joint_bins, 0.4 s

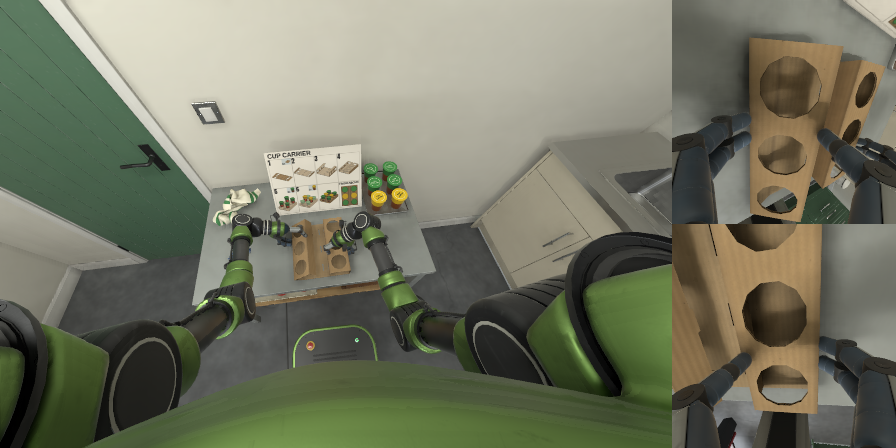R joints -9 3 84 47 -83 93, 471 -59 832, 0 12 -99, 4 -99 -12, 70, tips 0 -44 144, 12 43 145, -12 43 145. L joints 9 18 55 70 -91 72, 549 121 834, 2 -52 -86, 4 -85 52, 71, tips 0 45 144, 12 -43 145, -12 -43 146. Torso joints 727. Base. Head -6 60. Camera 97 -7 1716, 50 -5 -87, -10 -99 0

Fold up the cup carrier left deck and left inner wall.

128 128 128 128 128 128 112 128 128 128 128 127 127 128 128 128 136 143 87 143 119 102 144 128 128 128 128 128 128 128 128 128 128 128 128 128 128 128
